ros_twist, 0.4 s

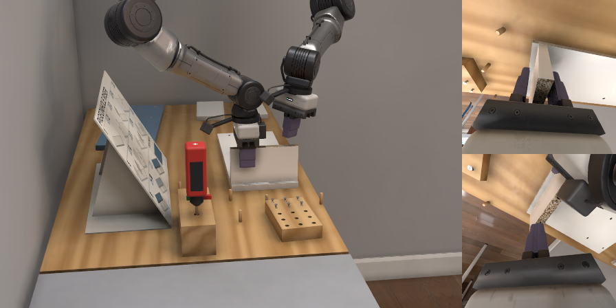R -207 141 925, 11 11 -99, 99 1 11, 0. L -130 219 857, 0 0 -100, 72 -69 0, 34. Base. Camera -1131 1452 1477, 61 -71 -36, -76 -65 -1

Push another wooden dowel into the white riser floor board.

right_twist: {linear: {x: 0.124, y: -0.078, z: -0.019}, angular: {x: 0.02, y: 0.04, z: -0.65}}
right_gripper: {position: 0.040}
left_twist: {linear: {x: 0.006, y: 0.005, z: 0.107}, angular: {x: 0.00, y: 0.00, z: 0.00}}
left_gripper: {position: 0.020}
cmd_vel: {linear: {x: 0.000, y: 0.000}, angular: {z: 0.000}}
